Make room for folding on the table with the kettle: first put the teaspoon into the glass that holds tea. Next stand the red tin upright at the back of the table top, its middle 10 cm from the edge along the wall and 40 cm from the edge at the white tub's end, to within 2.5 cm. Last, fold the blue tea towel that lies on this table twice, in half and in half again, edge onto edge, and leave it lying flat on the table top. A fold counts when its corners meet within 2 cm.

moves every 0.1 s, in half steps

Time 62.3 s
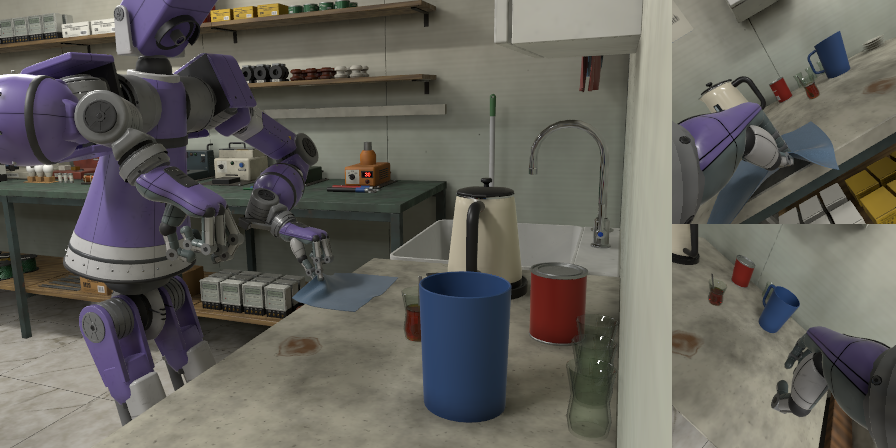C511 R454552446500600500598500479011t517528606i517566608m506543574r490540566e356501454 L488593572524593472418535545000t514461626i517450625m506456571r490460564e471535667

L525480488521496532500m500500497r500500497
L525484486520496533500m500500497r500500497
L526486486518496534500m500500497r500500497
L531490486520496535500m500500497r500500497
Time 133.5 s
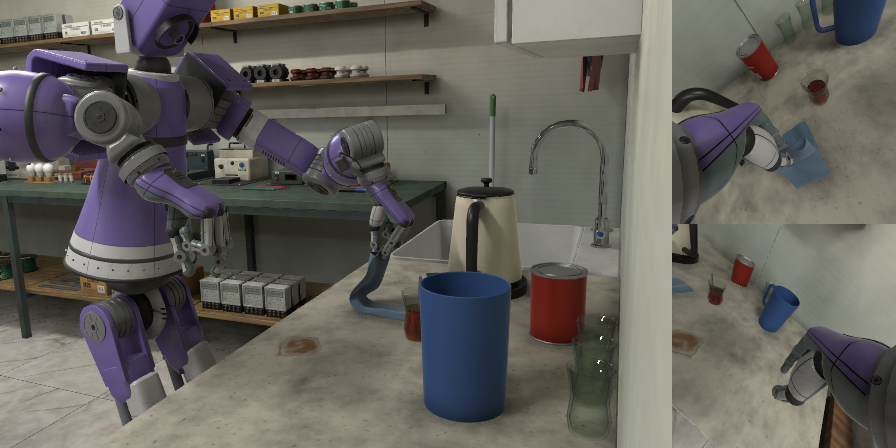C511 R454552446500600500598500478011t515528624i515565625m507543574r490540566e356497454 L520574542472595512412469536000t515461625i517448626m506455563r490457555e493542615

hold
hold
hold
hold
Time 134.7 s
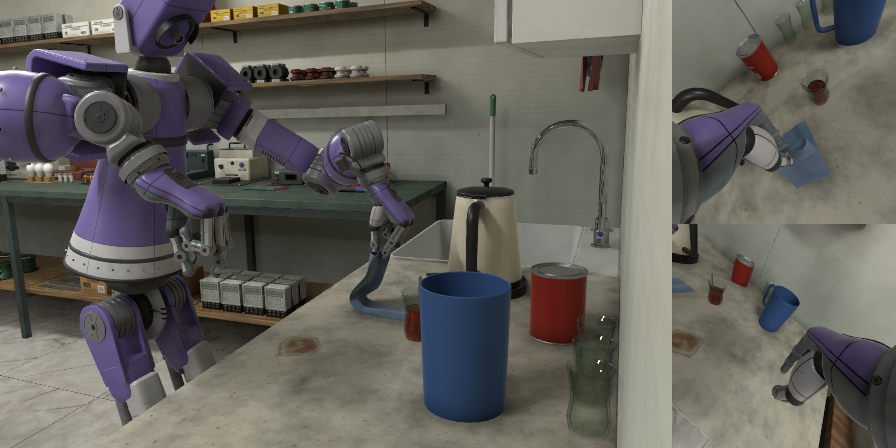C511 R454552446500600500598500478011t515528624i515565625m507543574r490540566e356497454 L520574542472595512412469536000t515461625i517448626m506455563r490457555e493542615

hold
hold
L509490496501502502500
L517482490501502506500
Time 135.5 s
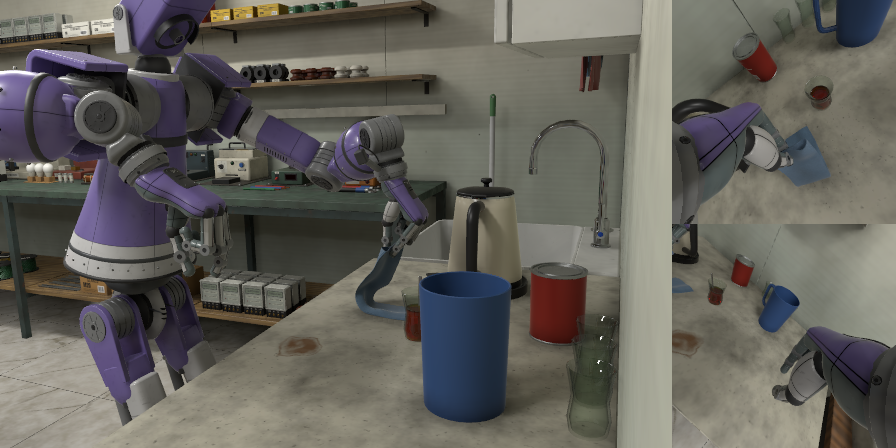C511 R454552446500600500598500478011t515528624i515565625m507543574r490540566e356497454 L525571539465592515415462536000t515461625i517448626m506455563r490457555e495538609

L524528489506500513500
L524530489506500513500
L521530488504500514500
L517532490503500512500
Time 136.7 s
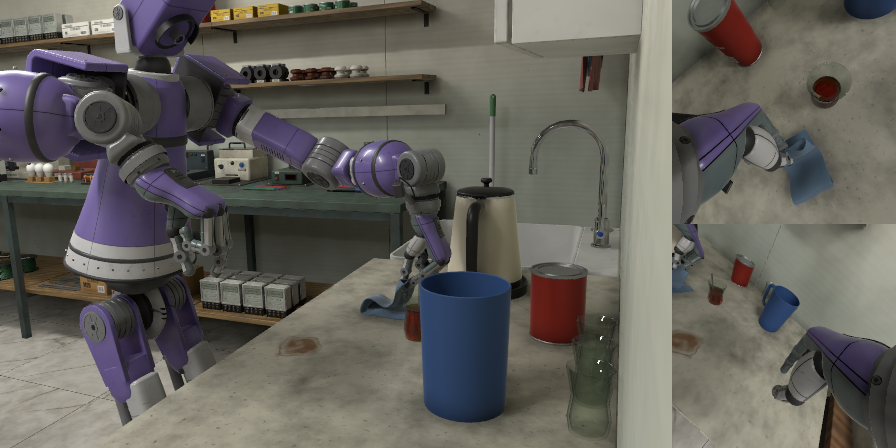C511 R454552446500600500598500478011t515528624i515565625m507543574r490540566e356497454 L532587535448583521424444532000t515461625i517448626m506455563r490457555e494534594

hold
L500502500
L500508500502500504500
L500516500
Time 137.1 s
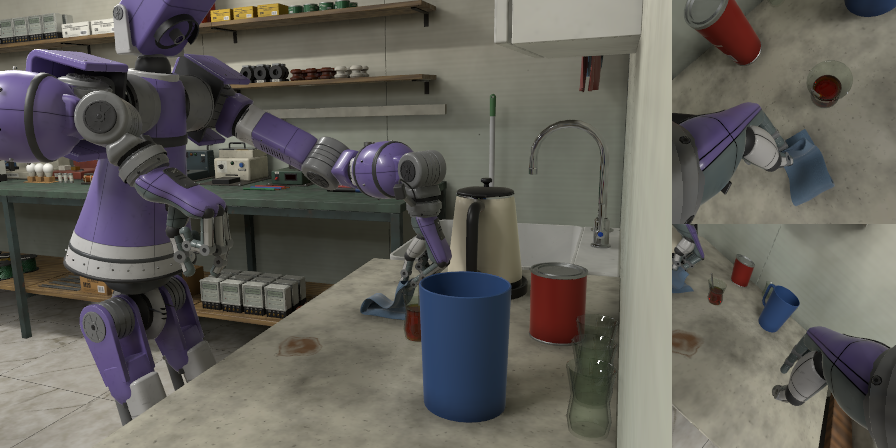C511 R454552447500600500598500478011t515528624i515565625m507543574r490540566e356497454 L532588535447582522424443532000t515461625i517448626m506455563r490457555e494534593

L501518497502498504500
L499520498503498505500
L501520497
L499520498502500504500
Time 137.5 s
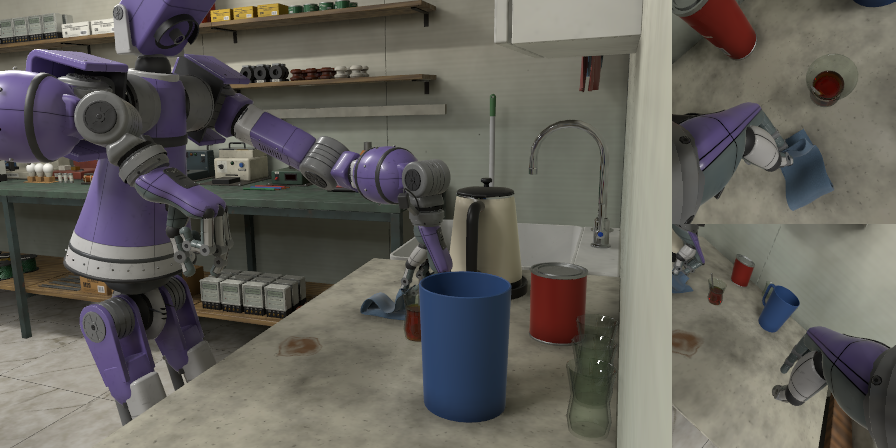C511 R454552446500600500598500478011t515528624i515565625m507543574r490540566e356497454 L532592535445580523426440531000t515461625i517448626m506455563r490457555e493534590

L500520500502500504500
L502518499502500504500
L500512500
hold
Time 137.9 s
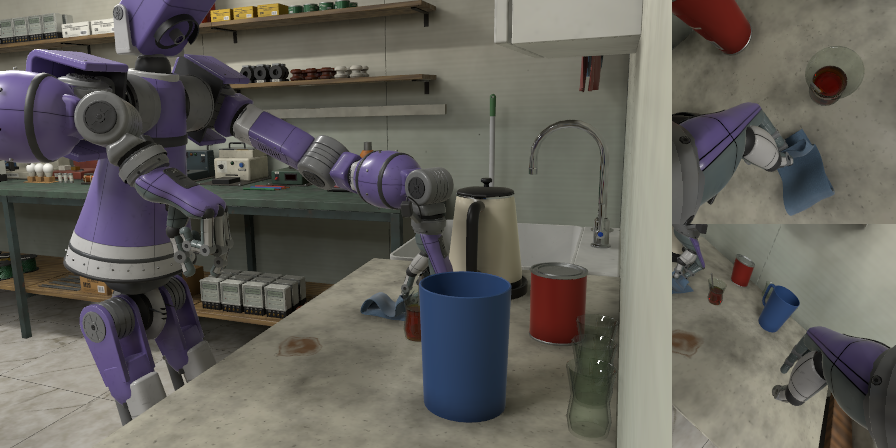C511 R454552446500600500598500478011t515528624i515565625m507543574r490540566e356497454 L532595535443579523427438530000t515461625i517448626m506455563r490457555e492533587

hold
hold
L509500496500500496500
L516502492498500492500
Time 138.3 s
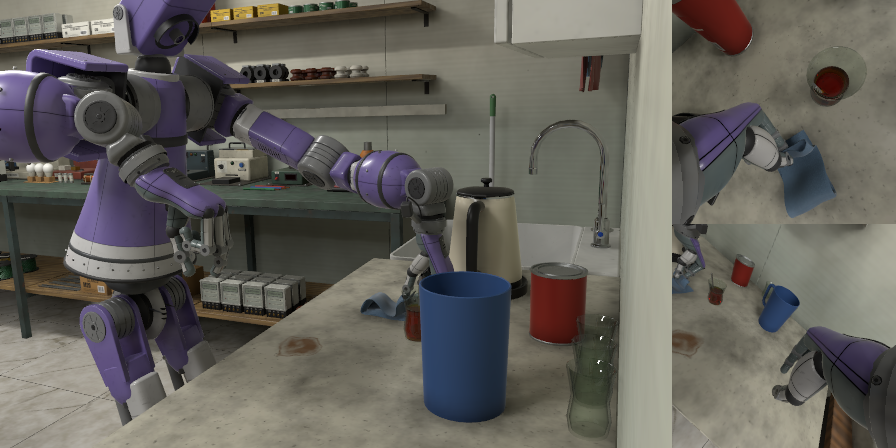C511 R454552446500600500598500478011t515528624i515565625m507543574r490540566e356497454 L533595535445580523426440530000t515461625i517448626m506455563r490457555e492533587

L517500490496500491500
L514502491497500493500
L509500496497500495500
L504500498
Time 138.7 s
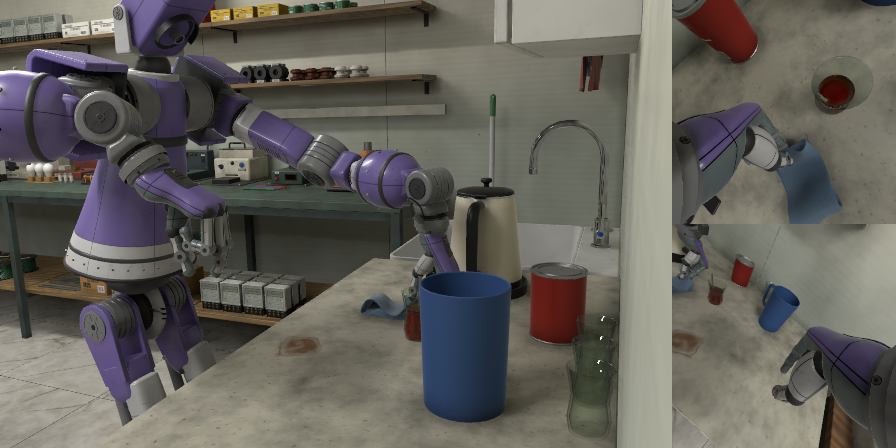C511 R454552446500600500598500478011t515528624i515565625m507543574r490540566e356497454 L536595533448583522423444531000t515461625i517448626m506455563r490457555e492532586

hold
hold
Lt502478491i503522490m500500501r500500501
Lt501491496i501508496m500501505r500501505
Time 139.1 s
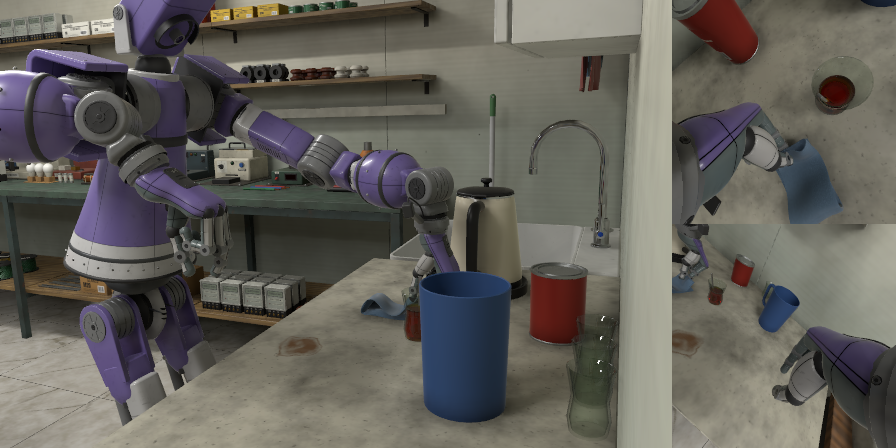C511 R454552446500600500598500478011t515528624i515565625m507543574r490540566e356497454 L536595533448583521423444531000t515461625i517448626m506455563r490457556e492533586

Lt500506499i498490500m500499507r500502508
Lt500512500i497486500m500501509r500500507
Lt501514500i498486499m500501507r500501505
Lt500508500i499493499r500501503
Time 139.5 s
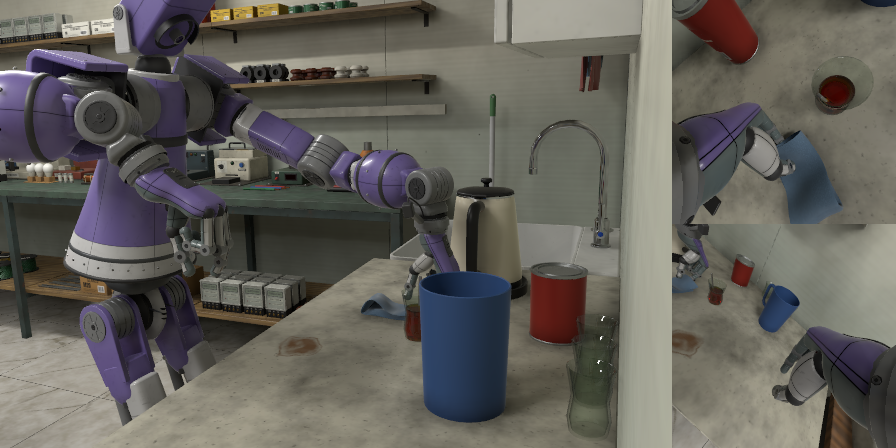C511 R454552446500600500598500478011t515528624i515565625m507543574r490540566e356497454 L536595533448583521423444531012t515472624i515434625m507456574r490459565e492533586

Lt500502500i500499500
hold
hold
hold
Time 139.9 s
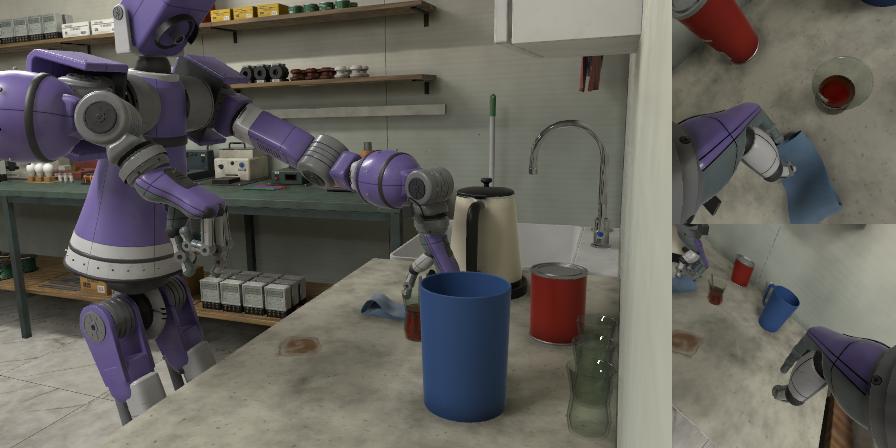C511 R454552446500600500598500478011t515528624i515565625m507543574r490540566e356497454 L536595533448583521423444531013t515473624i515433626m507456574r490460566e492533586

hold
hold
L505498497498500496500
L512494492496500491500
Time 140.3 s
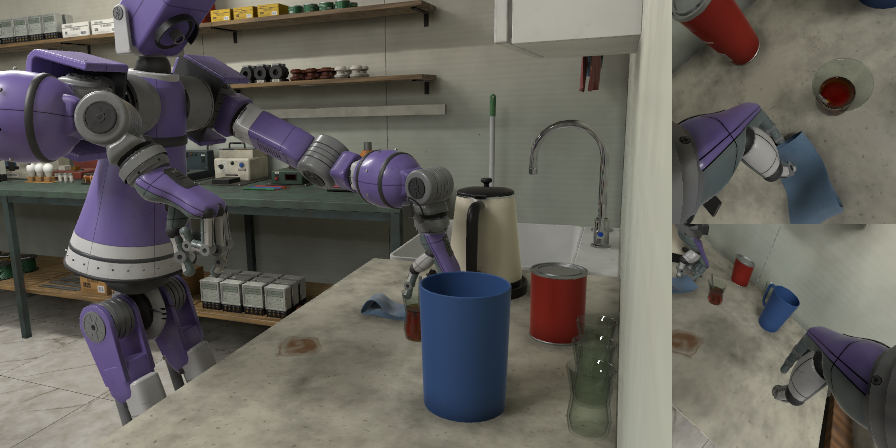C511 R454552446500600500598500478011t515528624i515565625m507543574r490540566e356497454 L537595533450584521422446532013t515473624i515434626m507456574r490460566e492533586

L515486491492502482500
L515476493488504475500
L508466498487506471500
L497454503486508469500e508520574
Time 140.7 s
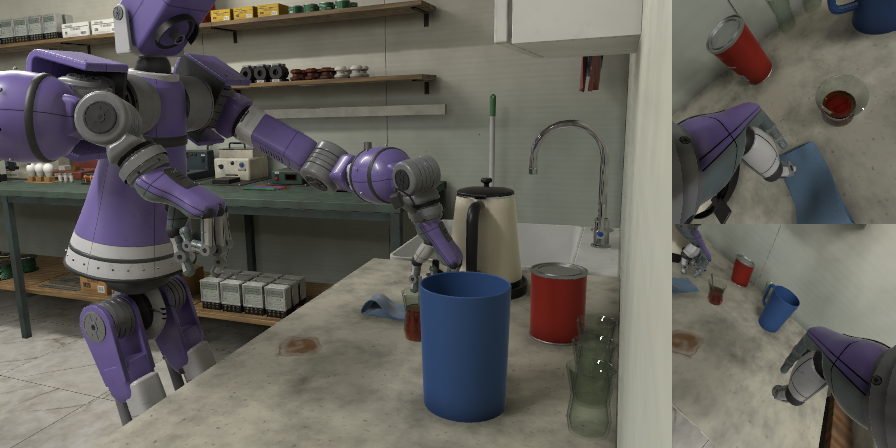C511 R454552446500600500598500478011t515528624i515565625m507543574r490540566e356497454 L540590531467593515415464539013t515473624i515434626m507456574r490460566e493536595

L488450508486512469500
L480454514485518472500
L473464517485524478500
L468478521490530487500
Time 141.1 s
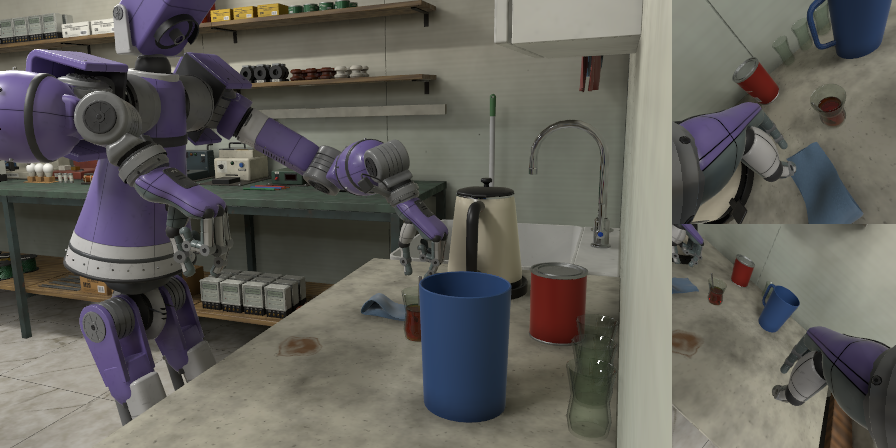C511 R454552446500600500598500478011t515528624i515565625m507543574r490540566e356497454 L536581534487599508417485553013t515473624i515434626m507456574r490460566e494540611

L465488525492536493500
L463490526493538494500
L463490526493538494500
L463490526493538494500
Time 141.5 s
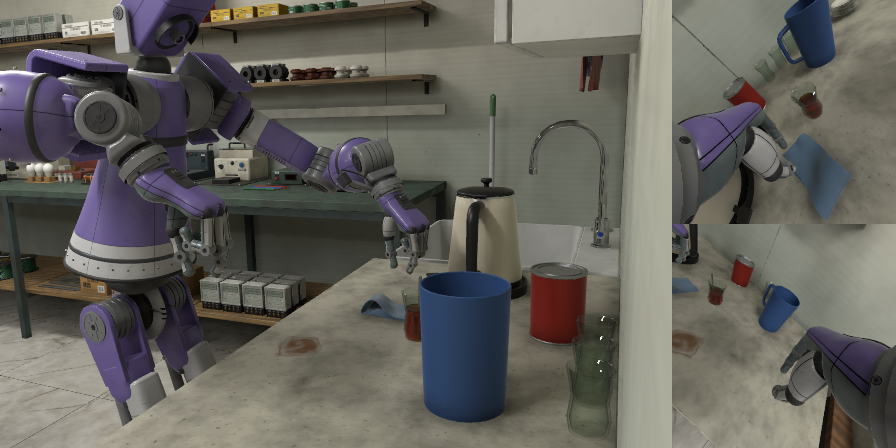C511 R454552446500600500598500478011t515528624i515565625m507543574r490540566e356497454 L529579539494600505434492574013t515473624i515434626m507456574r490460566e492542624

L466490527493536494500
L466490527493536494500
L472492520494530496500
L478494515495524498500
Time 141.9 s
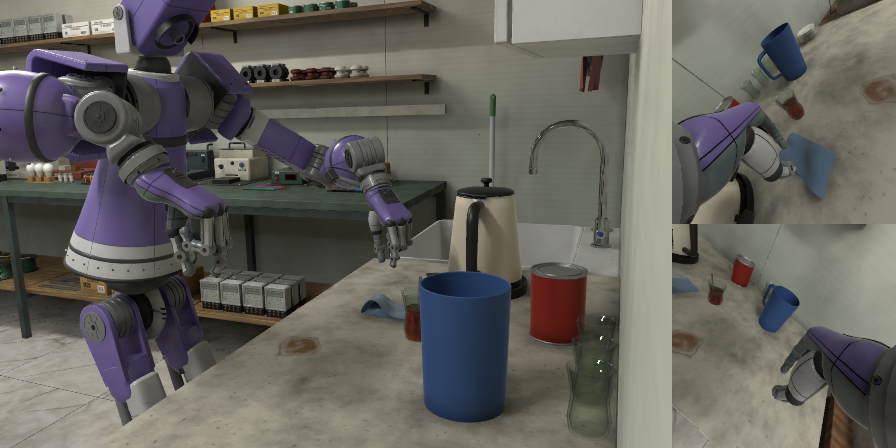C511 R454552447500600500598500478011t515528624i515565625m507543574r490540566e356497454 L522577544499600501453499588013t515473624i515434626m507456574r490460566e490541634

L487496510497514499500
hold
hold
hold
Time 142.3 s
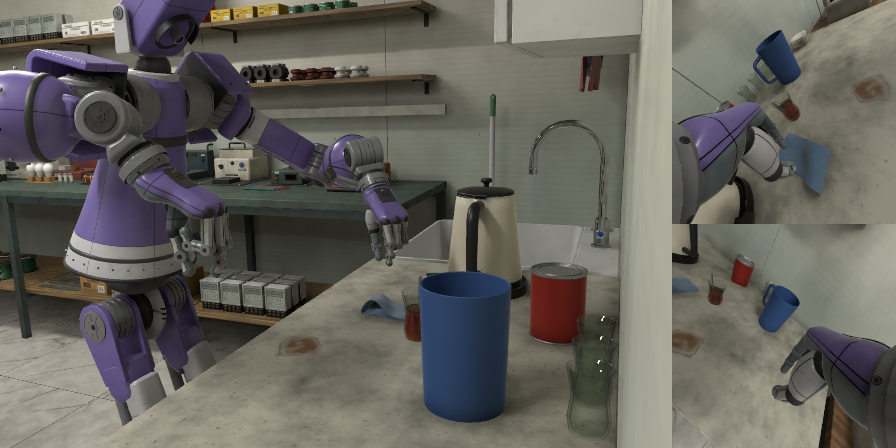C511 R454552446500600500598500478011t515528624i515565625m507543574r490540566e356497454 L521577545500600501457499590013t515473624i515434626m507456574r490460566e489540637

L499504498498508501500t500505500i500495500
L499510498496516500500t500506500i500494500
L499516498493524499500
L498520496493532499500t500503500
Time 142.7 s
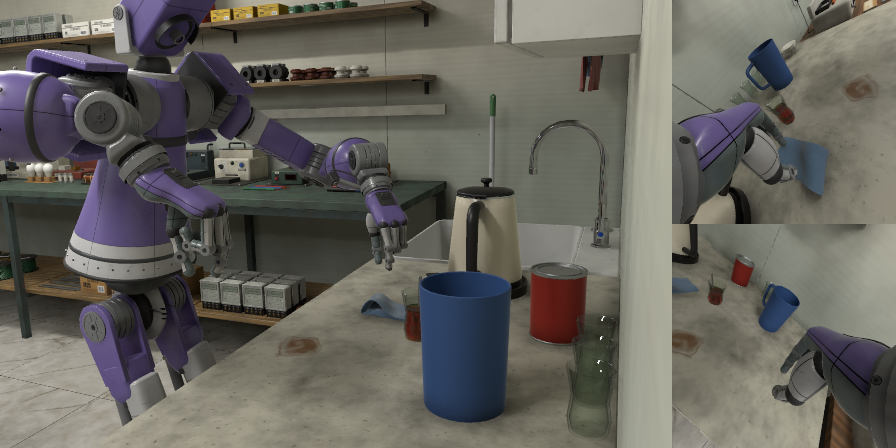C511 R454552446500600500598500478011t515528624i515565625m507543574r490540566e356497454 L521579544500600497469503595021t515478624i515428626m507456574r490460566e489540638

L498522496493536499500
L498522496493536499500
L497522497494536501500
L497522497494536501500
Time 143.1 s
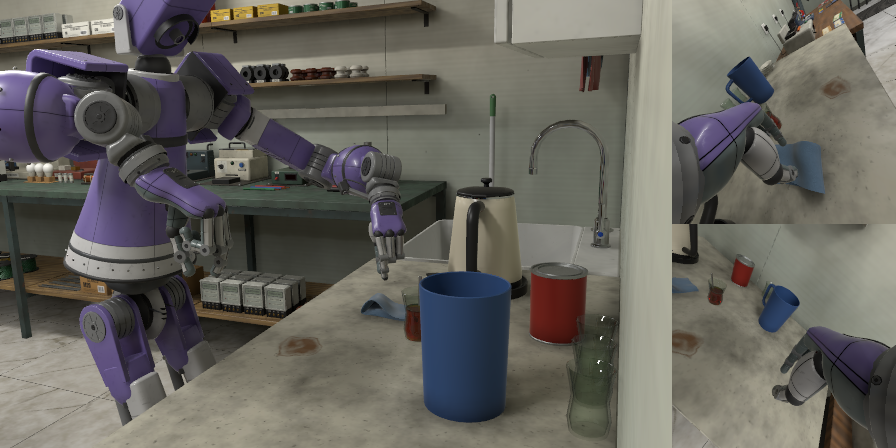C511 R454552446500600500598500478011t515528624i515565625m507543574r490540566e356497454 L520584544499600493495507600022t515479624i515428626m507456574r490460566e489541637

L497522495491536500500
L498524496491538500500e505502482
L498522496493534499500
L497522497493528499500
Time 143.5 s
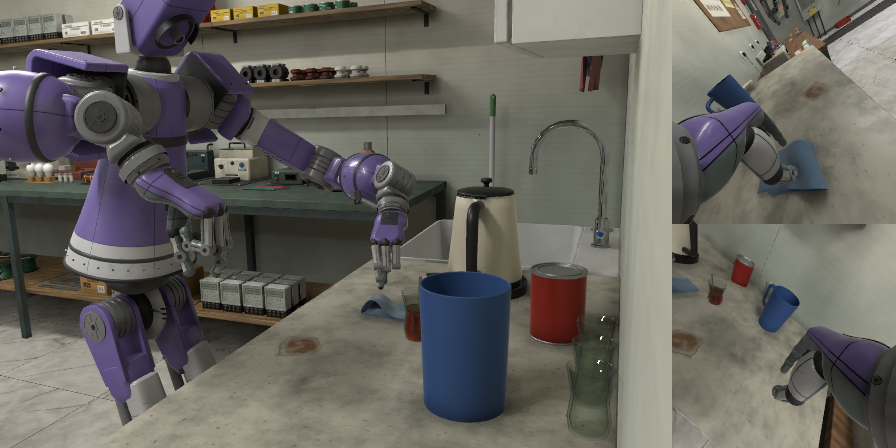C511 R454552446500600500598500478011t515528624i515565625m507543574r490540566e356497454 L520588543497599488517512598022t515479624i515428626m507456574r490460566e490541634

L494526501496520500500
L493530503
L491528504
L489524505
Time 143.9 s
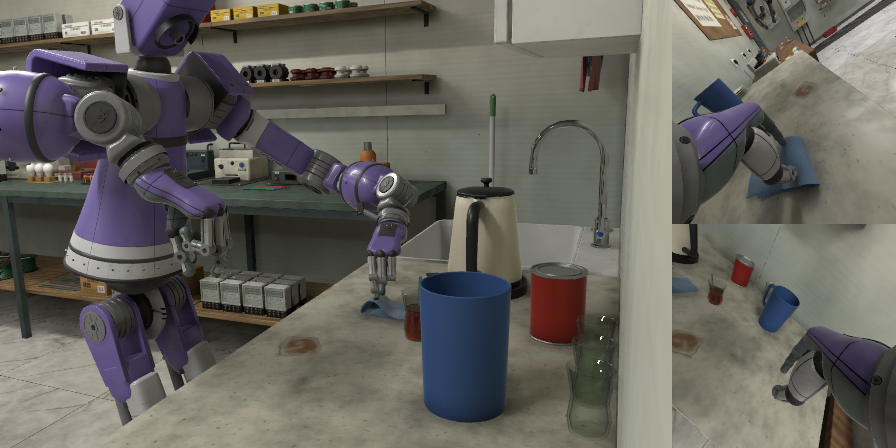C511 R454552446500600500598500478011t515528624i515565625m507543574r490540566e356497454 L518594543496599486526514595022t515479624i515428626m507456574r490460566e488544632

L487514506500498500500
L485506507500496500500
L484502508500494500500
L484502508500494500500
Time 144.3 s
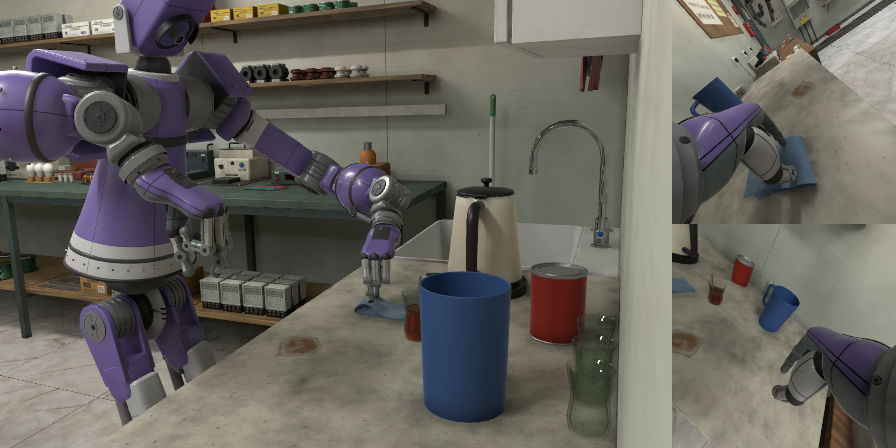C511 R454552446500600500598500478011t515528624i515565625m507543574r490540566e356497454 L515595544496599486523514596022t515479624i515428626m507456574r490460566e487545635

L485504509500494500500
L486502509500494500500
L489502505
hold
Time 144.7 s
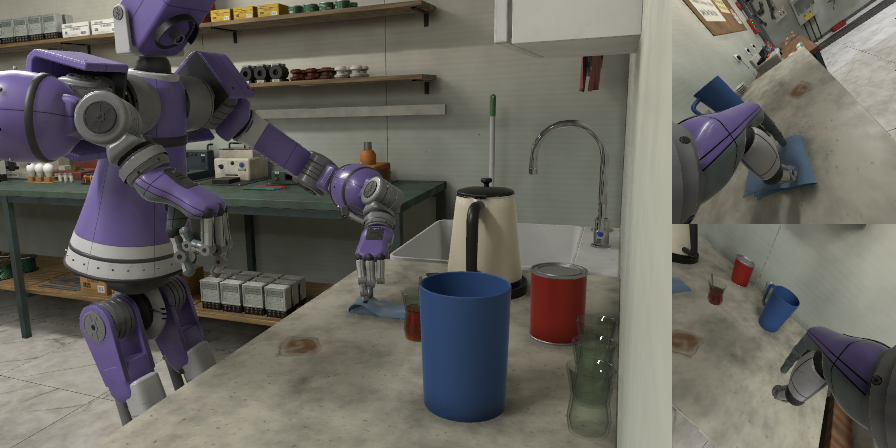C511 R454552446500600500598500478011t515528624i515565625m507543574r490540566e356497454 L512596546497599486520514597022t515479624i515428626m507456574r490460566e485545638

hold
hold
L500486500500492500500t500504500i500495500
L500472500500484500500t500508500i500491500
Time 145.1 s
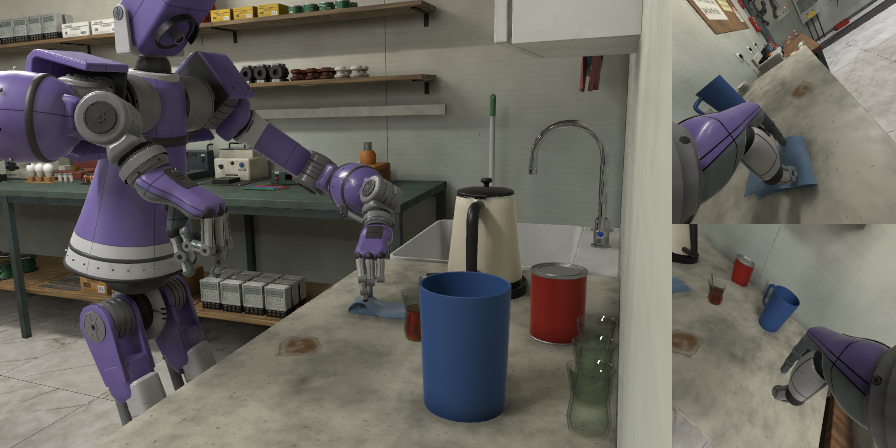C511 R454553446500600500598500478011t515528624i515565625m507543574r490540566e356497454 L512594546497599486516514598026t515481624i515425626m507456574r490460566e485545639

L500460500500476500500t500508500
L500458500499468498500
L497470499499464498500
L496488500499464498500
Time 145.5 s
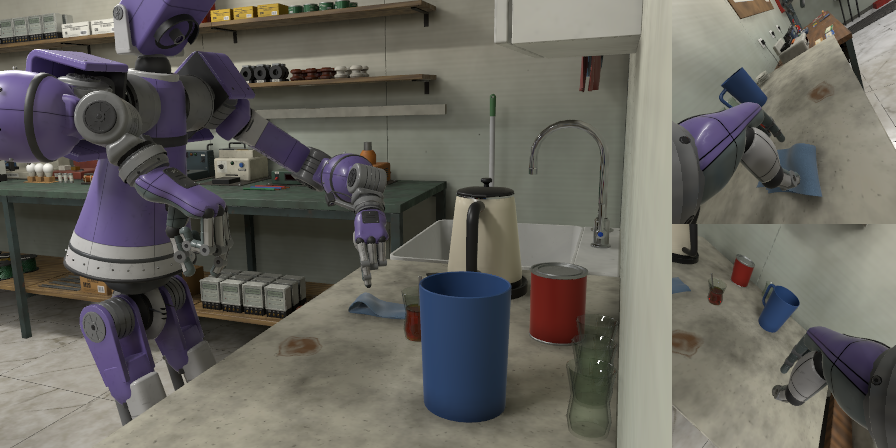C511 R454552446500600500598500478011t515528624i515565625m507543574r490540566e356497454 L512587546501599486494514599035t515488624i515419626m507456574r490460566e484543644

L493498499497464499500
L495500498497464499500
L495500498497464499500
L495500498497462499500
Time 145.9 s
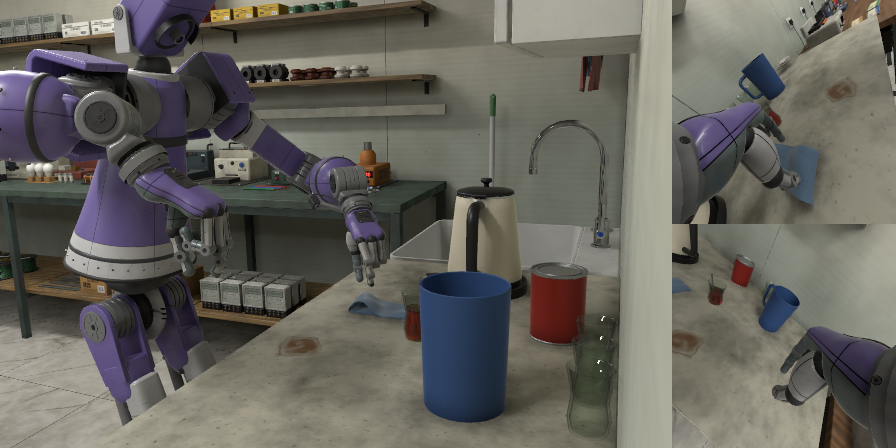C511 R454552446500600500598500478011t515528624i515565625m507543574r490540566e356497454 L511587545506599485469516594035t515488624i515419626m507456574r490460566e480546646

L493500499499462498500
L495500498499464498500
L495498498498464496500
L495500498497462497500
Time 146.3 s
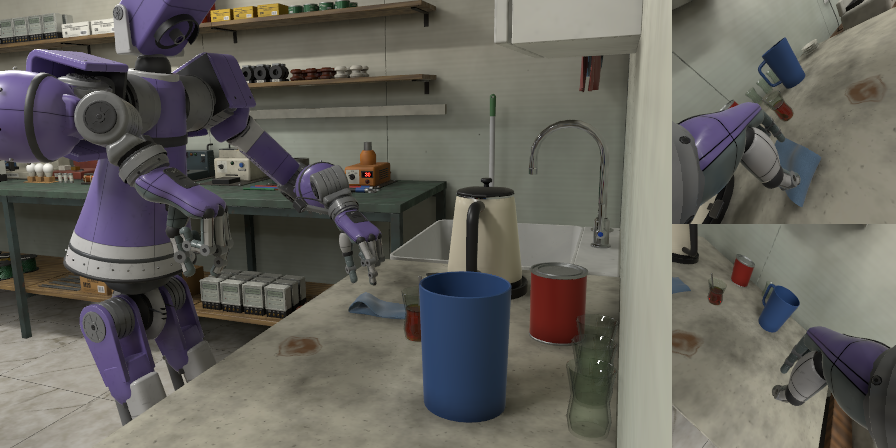C511 R454552446500600500598500478011t515528624i515565625m507543574r490540566e356497454 L510587545511598486448518584035t515488624i515419626m507456574r490460566e474553645

L496500500497462499500e476532480
L495500498499464498500
L497500497499464498500
L495500498499464498500
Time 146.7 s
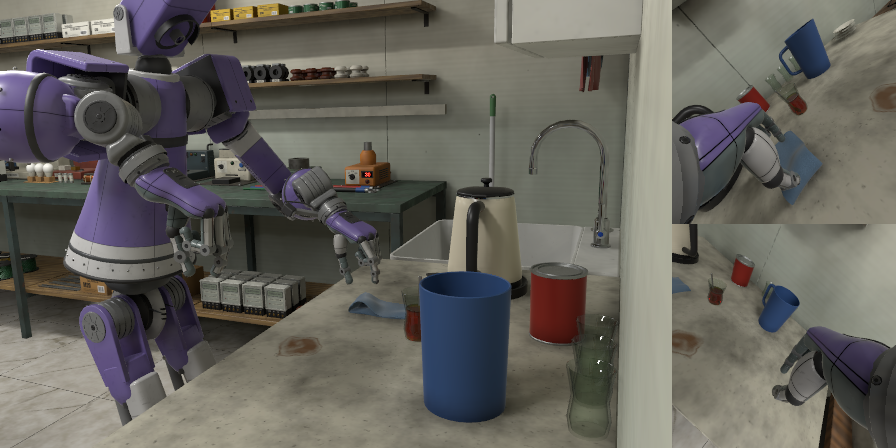C511 R454552446500600500598500478011t515528624i515565625m507543574r490540566e356498454 L510587545515598488426520564035t515488624i515419626m507456574r490460566e469559640

L495498498499462498500
L494498496498462496500
L495500498498466496500
L495502498499472498500
